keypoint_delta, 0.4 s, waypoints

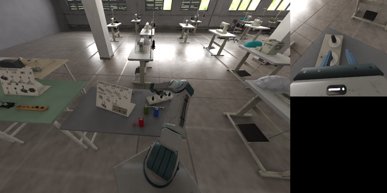R 214 717 789, 61 69 39, 53 1 -85, 46. Base. Head -27 44. Camera 867, 0 70 72, 100 0 0

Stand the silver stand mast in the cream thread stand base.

R442502486535510449493509432 B500500500 E500500
